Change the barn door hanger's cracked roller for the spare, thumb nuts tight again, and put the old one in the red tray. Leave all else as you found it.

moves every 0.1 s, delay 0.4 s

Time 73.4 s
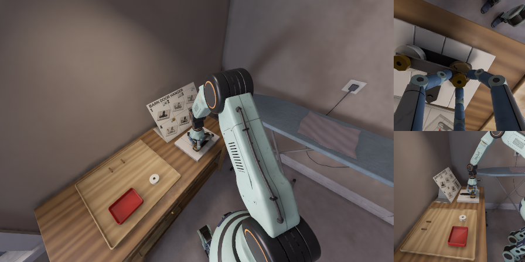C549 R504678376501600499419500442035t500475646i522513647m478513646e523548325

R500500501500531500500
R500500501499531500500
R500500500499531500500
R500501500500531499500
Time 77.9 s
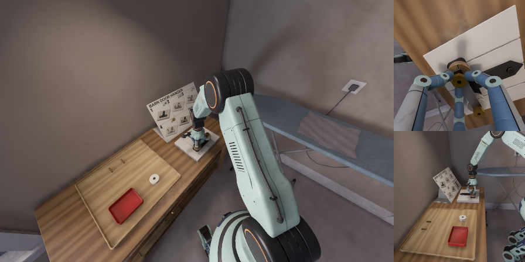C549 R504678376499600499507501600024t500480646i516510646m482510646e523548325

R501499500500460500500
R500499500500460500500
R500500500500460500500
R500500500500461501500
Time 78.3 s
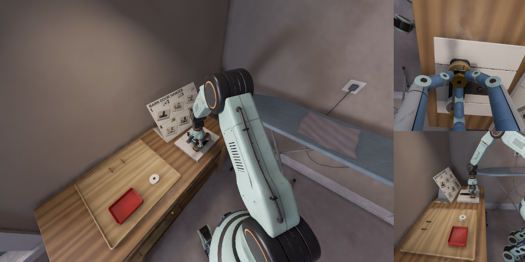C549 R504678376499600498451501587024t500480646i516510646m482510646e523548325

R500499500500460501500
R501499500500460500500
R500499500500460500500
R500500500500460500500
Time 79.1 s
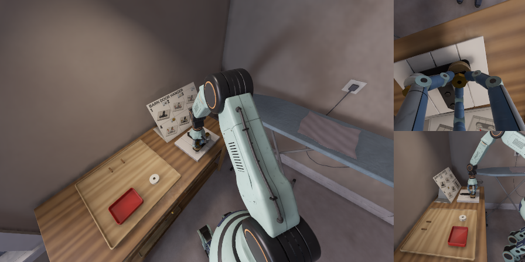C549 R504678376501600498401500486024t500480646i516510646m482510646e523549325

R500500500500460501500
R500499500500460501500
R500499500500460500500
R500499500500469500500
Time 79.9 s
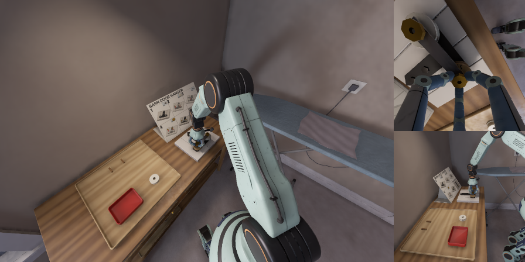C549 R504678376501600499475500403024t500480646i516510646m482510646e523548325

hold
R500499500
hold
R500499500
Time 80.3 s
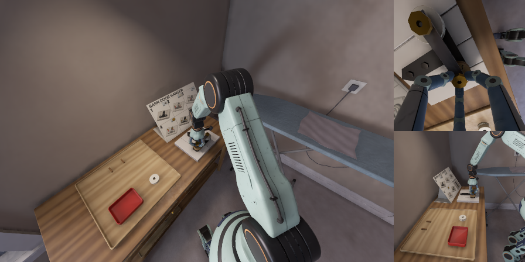C549 R504678376501600500482500402024t500480646i517510647m482511646e523548325

hold
R500498500
Ri489493494m510495495
R500500500
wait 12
R500500500
hold
hold
hold
Rt500506498i492495496m507496497
Rt500502499i498499499m502499499
Rt500499500i501501500m499501500
Rt500496500i503502500m497502500
Rt500496500i503502500m497502500
hold
Rt500498500i503501500
hold
hold
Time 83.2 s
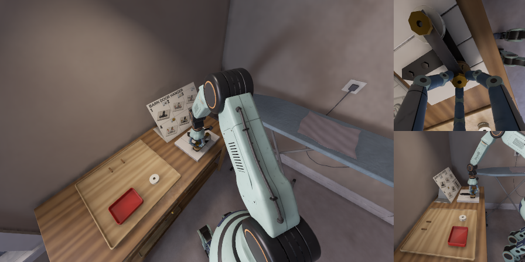C549 R504678376501600500482500402028t500478647i518511647m481511646e522548325

hold
R500500500500503500500m499500500
R500500500500514500500
R500500500500525500500
R500500500500530500500
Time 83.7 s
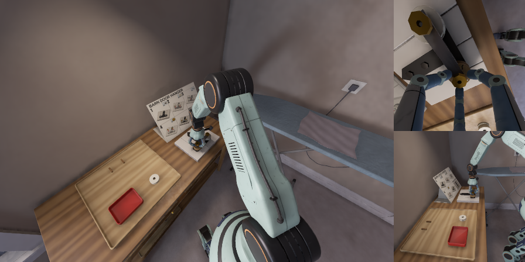C549 R504678376501600500482500402035t500475647i522513647m479513646e522548325

R500500500500531499500
R500500500500531499500
R500500500500531500500
R500500500500531500500
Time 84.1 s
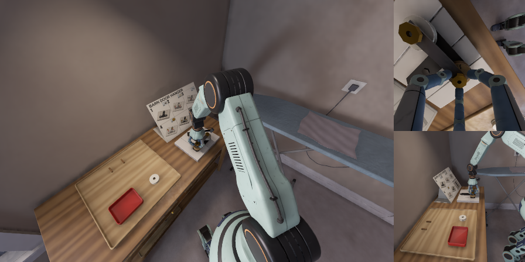C549 R504678376500600499458500409035t500475647i522513647m478513646e523548325

R500500500500531500500
R500500500500531500500
R501500501500531500500
R501500501500530500500
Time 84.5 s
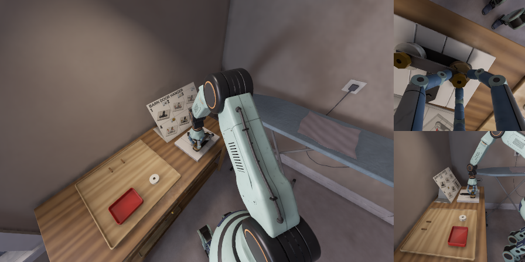C549 R504678376501600499421500438035t500475647i522513647m478513646e522548325

R500500500500531500500
R500500500500531500500
R500500500500531499500
R500500500499531499500
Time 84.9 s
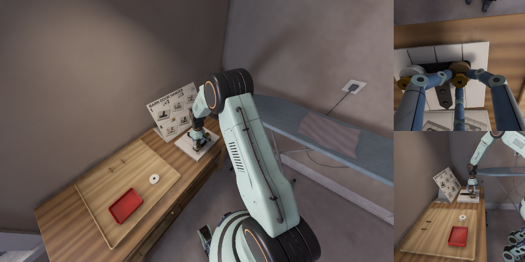C549 R504678377500600499402500480035t500475647i522513647m478513646e523548325

R499500500500530500500
R500500500500530500500
R500500499500531500500
R500500500500531500500
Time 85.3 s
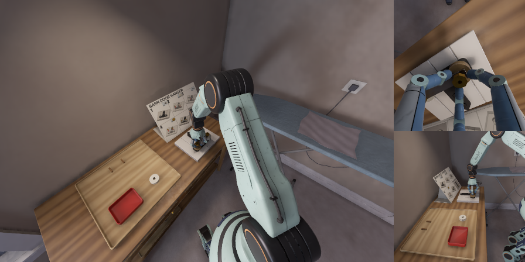C549 R504678376501600499404501526035t500475647i522513647m478513646e523548325

R500500500500531500500
R500500500500531500500
R500500500500531500500
R500500500500530500500
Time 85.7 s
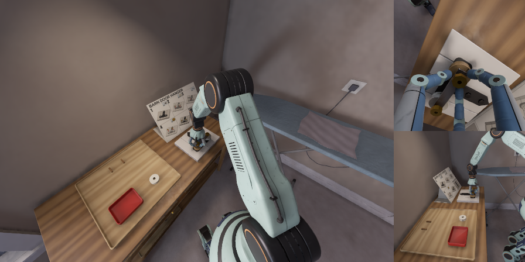C549 R504678376500600498425501566035t500475647i522513647m478513646e523548325

R500500500500531500500
R500500500500531500500
R500500500500531499500
R500500500500528499500
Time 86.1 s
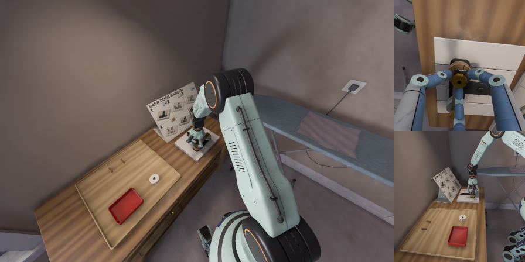C549 R504678376499600498463501593035t500475647i522513647m478513646e523548325

R500500500500517500500
hold
hold
hold
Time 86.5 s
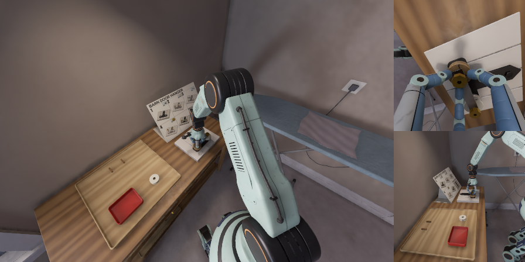C549 R504678376500600499508501600035t500475647i522513647m478513646e523548325

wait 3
Rt500505500i495497500m504498500
hold
Rt500505500i495497500m504498500
Rt500505500i495497500m504498500
Rt500501500i498499500m501500500
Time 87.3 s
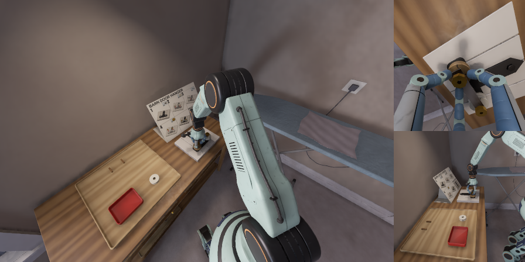C549 R504678376499600499518501598035t500475647i522513647m478513646e523548325

Rt500504498i494497497m505497498
Rt500507496i490494494m509495495
Rt500509495i488493493m511494494
Rt500509496
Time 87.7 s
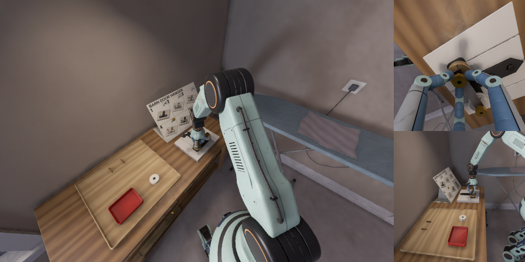C549 R504678376499600499518501598026t500479647i518510648m481511647e523548325

hold
Rt500508497
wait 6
R500499500500496500500
R500499500500482500500
R500499500500468500500
R500499500500461500500
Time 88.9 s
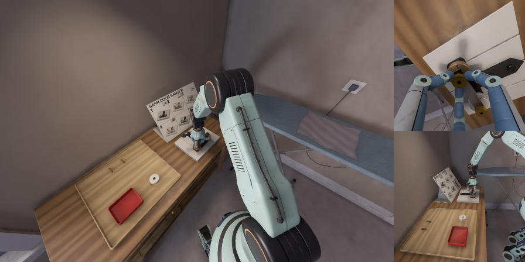C549 R504678376499600499518501598024t500480646i517510646m482510646e523548325

R500500500500460501500
R500500500500460501500
R501499500500460500500
R500499500500460500500
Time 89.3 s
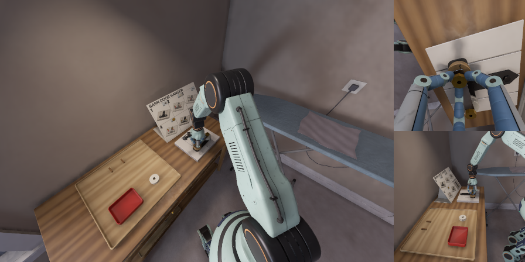C549 R504678376500600499485501599024t500480646i517510646m482510646e523548325

R500499500500460500500
R500499500500460500500
R500499500500460500500
R500500500500460501500
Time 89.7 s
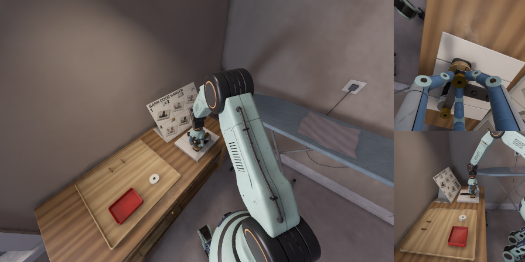C549 R504678376500600498437501578024t500480646i517510646m482510646e523548325

R501499500500460501500
R501499500500460500500
R500500500500460500500
R500499500500460500500
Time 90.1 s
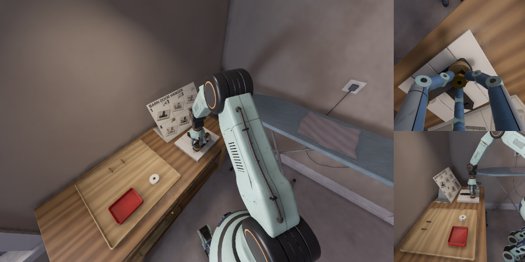C549 R504678376501600498402501522024t500480646i517510646m482510646e523549325

R500499500500460501500i490492495m511496496
R500500500500460501500
R500499500500460500500
R500499500500460500500
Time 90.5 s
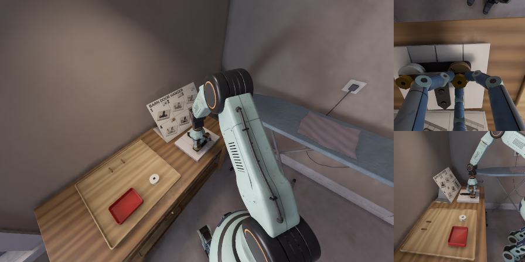C549 R504678376501600499407500463024t500481646i516511646m482510646e523549325

R500500500500461500500
R500500500500464501500
R500500500500478501500
hold
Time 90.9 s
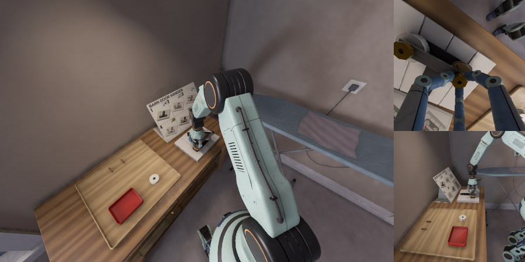C549 R504678376501600499444500417024t500481646i517510647m482510646e523548325

hold
R500500500500500500500
hold
R500499500
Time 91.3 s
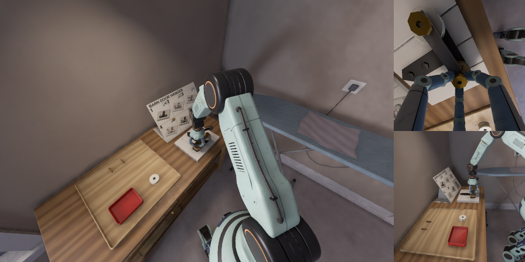C549 R504678376500600499482499402024t500481646i517510647m482510646e523548325

hold
hold
R500498500
hold
R500500500
hold
hold
hold
hold
Ri489492494m511495495
hold
hold
hold
Ri489493494m510494495
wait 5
R500500500
hold
hold
Rt500504499i494497498m505497498
Rt500501500i499500500m501500500
Rt500498500i502501500m498501500
Rt500496500i504502500m496502500
hold
Rm498501500
Rt500498500i502501500
hold
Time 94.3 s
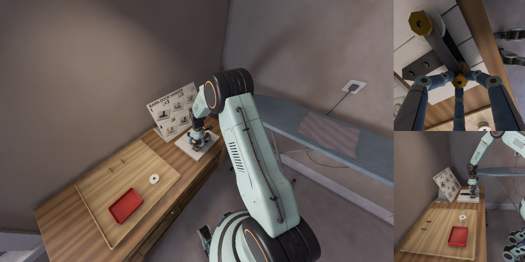C549 R504678377500600499482499402027t500479647i518511647m481511647e523548325

Rm500501500
hold
hold
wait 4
R500499500500507500500
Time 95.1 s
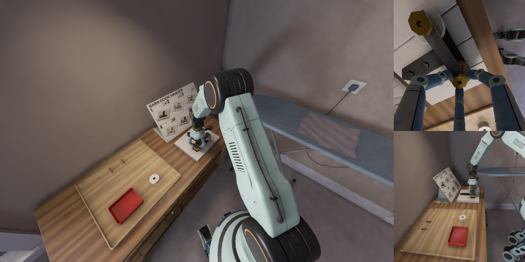C549 R504678376500600499482499402035t500475647i522513647m478513646e523548325

R500499500500519500500
R500500500500528500500
R500501500500531500500
R500500500500531499500
R500500500500531499500
R500500500500531500500
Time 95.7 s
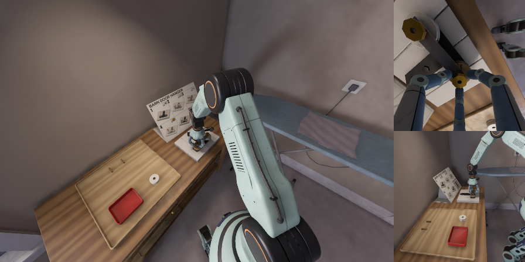C549 R504677376500600499464499407035t500475647i522513647m478513646e523548325

R500500499500531500500
R500500500500531500500
R500500500500530500500
R500500500500531500500
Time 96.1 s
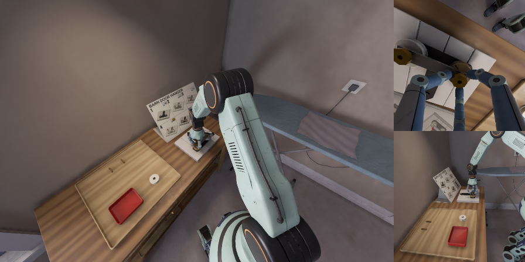C549 R504678376501600499426500433035t500475647i522513647m478513646e523548325

R500500500500531500500
R500500500500531500500
R501500500500531500500
R501500500499531500500
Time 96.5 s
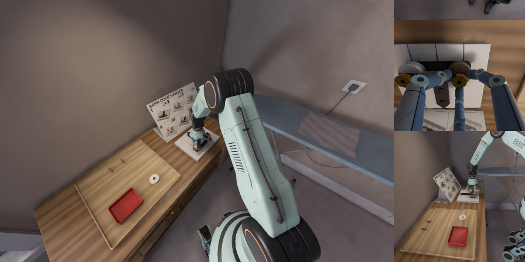C549 R504678376500600499404500473035t500475647i522513647m478513646e523548325

R500500500499531500500
R499500500500531499500
R499500500500530499500
R500500500500530500500
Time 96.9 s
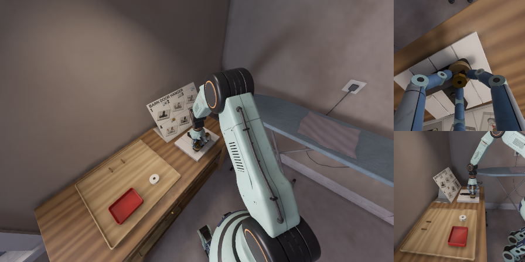C549 R504678376500600499402500519035t500475647i522513647m478513646e523548325

R501500500500531500500
R500500501500531500500
R500500500500530500500
R500500500500530500500
